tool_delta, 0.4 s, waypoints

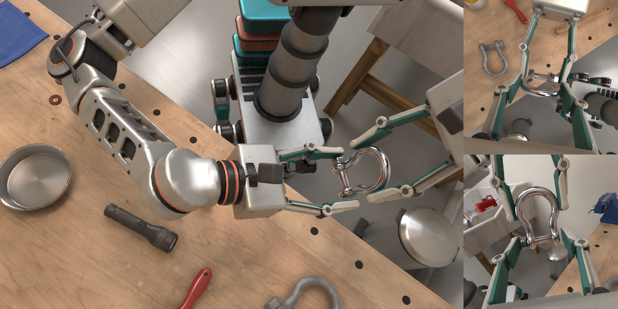R 226 468 170, 97 21 14, 14 1 -99, 76. L 255 413 169, -34 94 -5, -14 0 99, 72. Camera 715, 10 91 40, 99 -11 0

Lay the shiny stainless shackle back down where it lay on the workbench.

R500499500500500500480 L500500499500500500490
